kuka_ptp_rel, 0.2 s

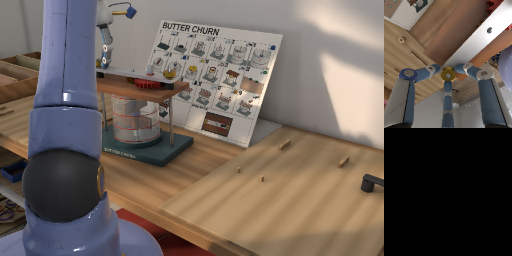R joints -41 32 8 60 -4 88 -153, 433 377 212, 0 0 -100, -94 -35 0, 36, tips 0 -26 146, 22 13 147, -23 13 147. Torso joints 469. Base. Camera -228 -477 475, 71 59 -39, 64 -77 -1

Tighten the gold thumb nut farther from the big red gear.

PTP_REL {A1 0.35, A2 -0.08, A3 0.70, A4 0.18, A5 -0.37, A6 -0.04, A7 -3.31}
